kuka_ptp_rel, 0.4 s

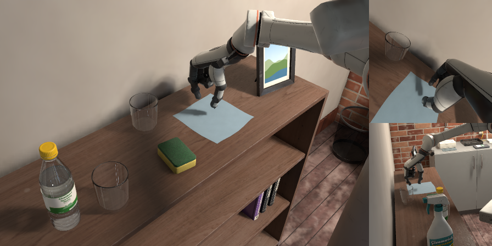R joints -24 10 98 9 46 -48, 591 317 999, -1 -1 -100, 67 74 -1, 23, tips 21 35 177, 22 98 178, 9 62 106, -14 57 94, -30 56 85. Torso joints 423. Camera -340 378 1631, 79 0 -62, 3 -100 3

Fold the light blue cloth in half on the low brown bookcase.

PTP_REL {A1 -0.22, A2 0.42, A3 -0.17, A4 0.06, A5 -0.36, A6 0.25}
GRIP(23.8)
